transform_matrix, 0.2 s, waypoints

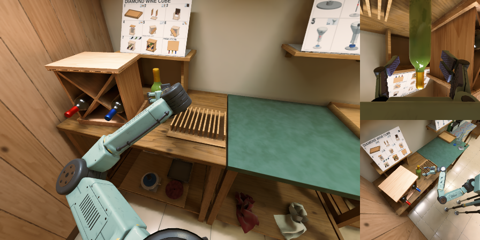R 809 10 203, 88 21 -42, -23 97 0, 94. Base. Camera 241 -10 508, 78 -9 -63, -11 -99 0
matrix: -0.412 -0.226 0.883 0.809 -0.096 0.974 0.205 0.010 -0.906 0.000 -0.423 0.203; gripper: 0.094
base: 0.000 0.000 0.000

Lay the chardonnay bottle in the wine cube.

matrix: -0.412 -0.226 0.883 0.822 -0.096 0.974 0.205 0.014 -0.906 0.000 -0.423 0.197
